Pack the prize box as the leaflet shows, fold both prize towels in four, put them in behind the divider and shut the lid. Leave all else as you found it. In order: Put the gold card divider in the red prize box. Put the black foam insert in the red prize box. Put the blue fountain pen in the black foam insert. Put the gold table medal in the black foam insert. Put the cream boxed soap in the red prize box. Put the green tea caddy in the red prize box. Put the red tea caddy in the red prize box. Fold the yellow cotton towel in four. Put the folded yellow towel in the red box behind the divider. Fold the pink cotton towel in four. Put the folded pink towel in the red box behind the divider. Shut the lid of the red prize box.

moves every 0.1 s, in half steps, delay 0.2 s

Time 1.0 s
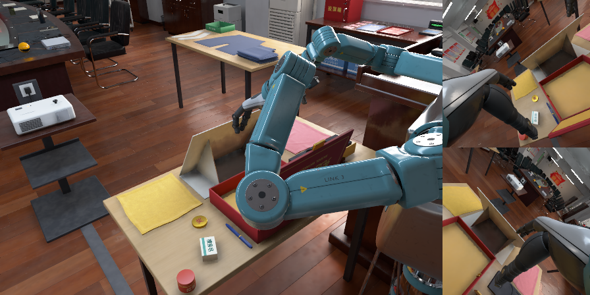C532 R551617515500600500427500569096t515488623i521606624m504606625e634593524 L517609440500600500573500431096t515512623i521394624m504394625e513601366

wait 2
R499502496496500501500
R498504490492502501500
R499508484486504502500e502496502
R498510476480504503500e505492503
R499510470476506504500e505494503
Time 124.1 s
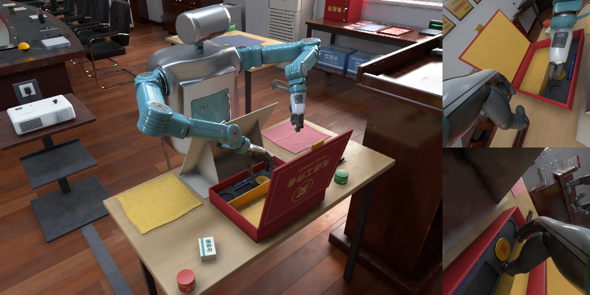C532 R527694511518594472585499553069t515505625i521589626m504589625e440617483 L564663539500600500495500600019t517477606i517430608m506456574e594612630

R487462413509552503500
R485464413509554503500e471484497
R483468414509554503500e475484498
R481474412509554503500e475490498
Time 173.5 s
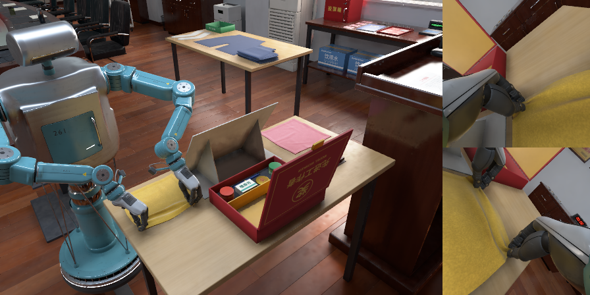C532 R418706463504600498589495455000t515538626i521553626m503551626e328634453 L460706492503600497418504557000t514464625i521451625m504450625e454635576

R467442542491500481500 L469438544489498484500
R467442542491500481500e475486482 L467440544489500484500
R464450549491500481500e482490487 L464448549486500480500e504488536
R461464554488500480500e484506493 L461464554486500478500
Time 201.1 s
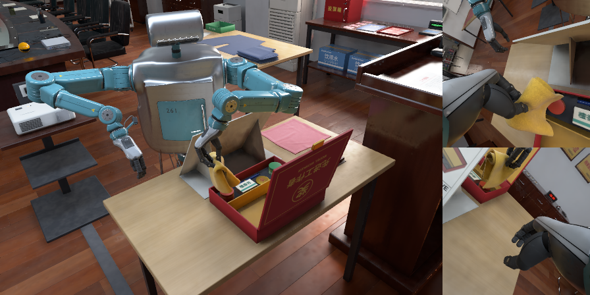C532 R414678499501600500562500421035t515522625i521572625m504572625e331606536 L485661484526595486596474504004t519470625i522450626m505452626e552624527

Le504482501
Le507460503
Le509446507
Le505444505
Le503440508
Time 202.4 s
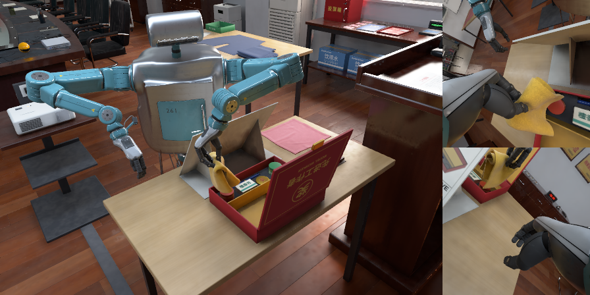C532 R414678499501600500562500421035t515522625i521572625m504572625e331606536 L485661484526595487596474504004t519470625i522450626m505452626e552598531

hold
hold
hold
hold
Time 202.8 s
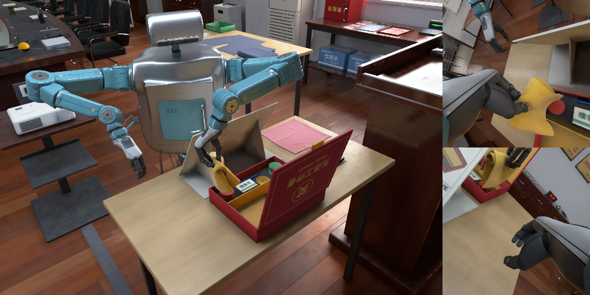C532 R414678499501600500562500421035t515522625i521572625m504572625e331606536 L485661484526595486596474504004t519470625i522450626m505452626e552597531

hold
hold
hold
L524502500498492502500
L553502501497484507500
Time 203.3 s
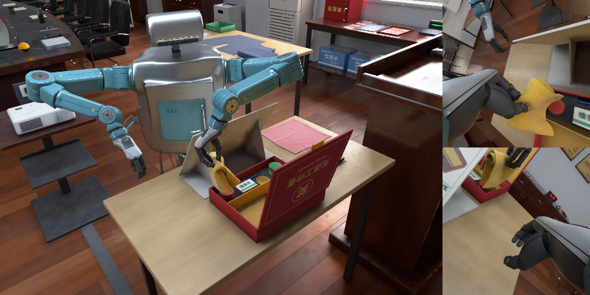C532 R414678499501600500562500421035t515522625i521572625m504572625e331606536 L485661484526595486596474504004t519470625i522450626m505452626e552597531

L580504502493476509500
L596506502492472512500e572514567
L606506500492470512500
L608504500492468514500
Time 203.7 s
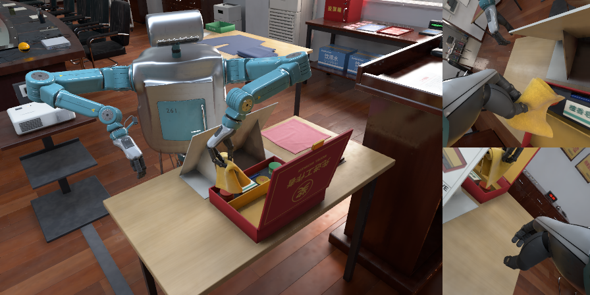C532 R414678499501600500562500421035t515522625i521572625m504572625e331606536 L500662484523596486596480520004t518470625i522450626m505451626e564600541

L609506499492466514500
L608508500492466512500
L603508498492468512500
L597506499494472511500e532526568
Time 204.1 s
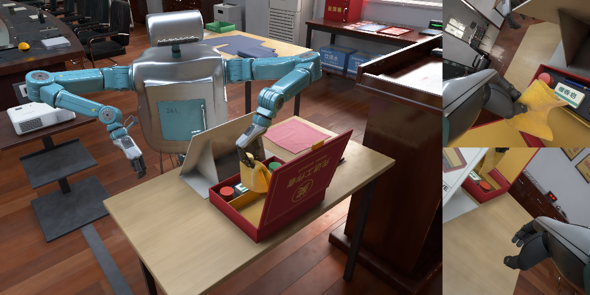C532 R414677499501600500562500421035t515522625i521572625m504572625e331606536 L522663484517598485590491544004t516469625i522450626m505451626e577607558

L579504499493476509500e521516551
L557502498495482505500
L530502499
hold
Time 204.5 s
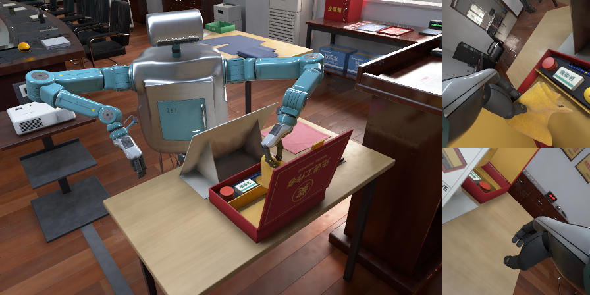C532 R414677499501600500562500421035t515522625i521572625m504572625e331606536 L539664484513598484581499559004t515469625i522450626m505450627e582611569

hold
hold
hold
hold
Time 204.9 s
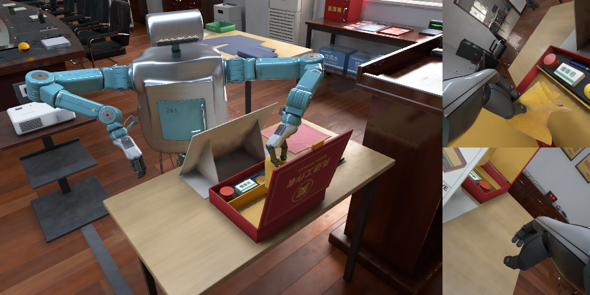C532 R414678499501600500562500421035t515522625i521572625m504572625e331606535 L540664484513598484580499560004t515469625i522450626m505450627e582612570

L498498500
hold
hold
hold
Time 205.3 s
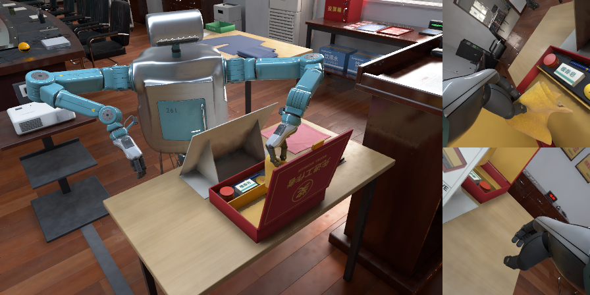C532 R414678499501600500562500421035t515522625i521572625m504572625e331606536 L540664484513598484580499560004t515469625i522450626m505450627e582612569

hold
L500500500500498502500
hold
hold
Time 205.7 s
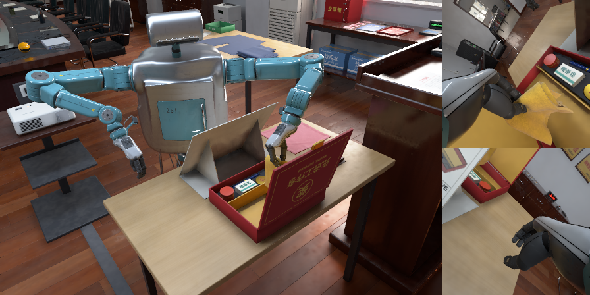C532 R414678499501600500562500421035t515522625i521572625m504572625e331606536 L540664484513598484580500560004t515469625i522450626m505450627e582612569

hold
hold
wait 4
L500522498496502503500
L500544498495502505500
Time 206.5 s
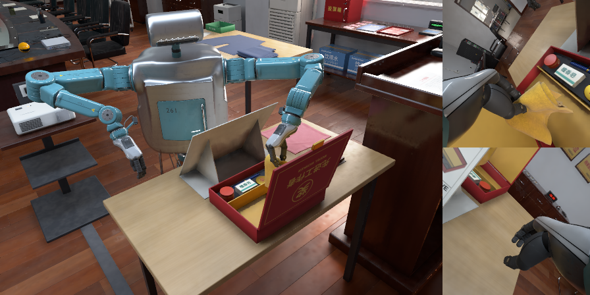C532 R414678499501600500562500421035t515522625i521572625m504572625e331606536 L540664484512598484580500560004t515469625i522450626m505450627e582612570

L498560498495502507500
L493560497495502507500
L488558492495502507500
L483554487
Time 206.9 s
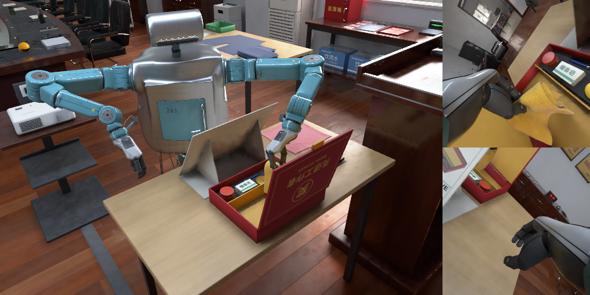C532 R414678499501600500562500421035t515522625i521572625m504572625e331606536 L540673483509598481581504559004t515469625i522450626m505450627e582615569

L477550484498500502500
L470546479498500502500e488500464
L466542478
L465538476
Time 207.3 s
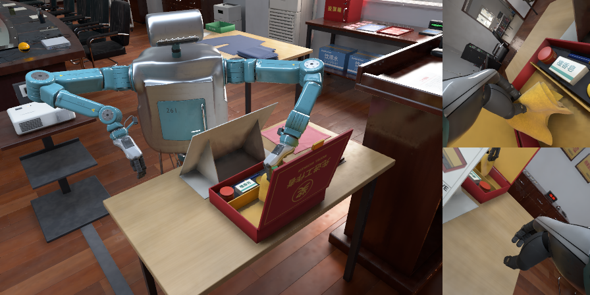C532 R414678499501600500562500421035t515522625i521572625m504572625e331606535 L535685480506598479581508558004t515469625i522450626m505450627e580617563

L465536476
L469534475498500502500
L470534477
L472532478496500503500
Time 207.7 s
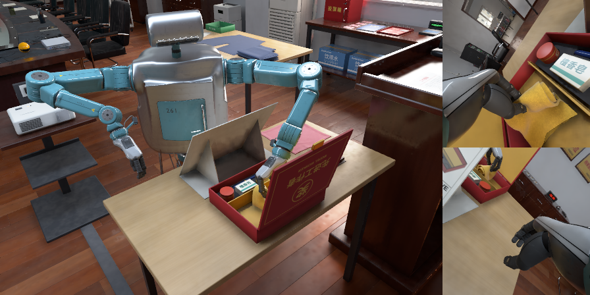C532 R414677499501600500562500421035t515522625i521572625m504572625e331606536 L528693475505598479581508558004t515469625i522450626m505450627e576618554

L472530478496502503500
L472528480497502505500
L475526482497500505500
L479524483496500503500
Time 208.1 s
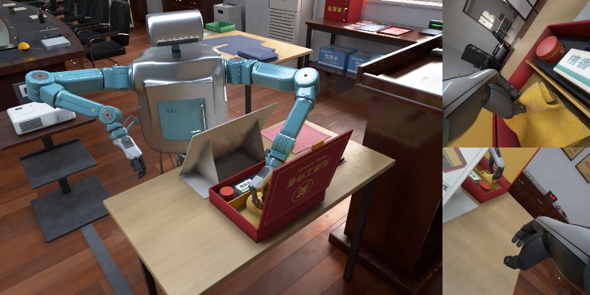C532 R414677499501600500562500421035t515522625i521572625m504572625e331606535 L522699470503597477581511557004t515469625i522450626m505449627e572622547

L486514488
hold
hold
hold
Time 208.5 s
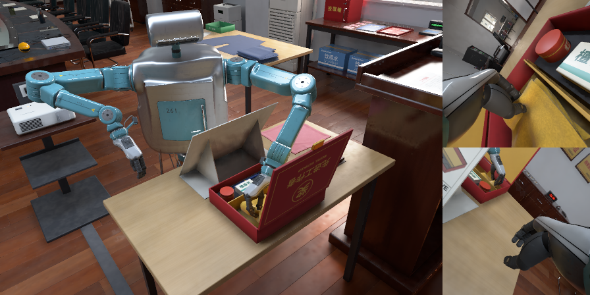C532 R414678499501600500562500421035t515522625i521572625m504572625e331606535 L518703467502597476581513557004t515469625i522449626m505449627e570624544

R486488498 Lt504463484i496524488m500513492
R469476497 Lt502482493i498505496m499498496
R455462496e461508554 Lt500505499i499484500m499482498
R444454493e458514564 Lt500514500i499478500m499479499
